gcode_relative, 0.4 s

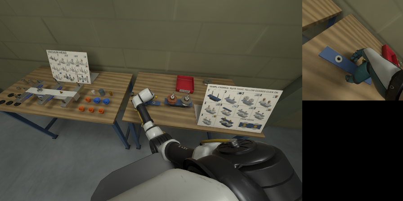R 579 -205 26, 0 0 -100, 87 -49 0, 58, tips 15 11 125, 24 83 126, 6 83 125, -10 40 66, -21 39 60. Base. Head -22 50. Camera 64 -31 692, 59 -24 -77, -37 -93 0

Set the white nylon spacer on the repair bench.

G91 G1 X-2.0 Y-3.9 Z33.5 A-0.5 B0.2 C0.5 S54.2
M100 (thumb) 0.3 -1.5 -0.1
M100 (index) -0.9 -2.0 0.0
M100 (middle) 0.0 -0.3 0.0
M100 (ring) 0.0 0.0 0.4
M100 (little) -0.5 0.1 1.0
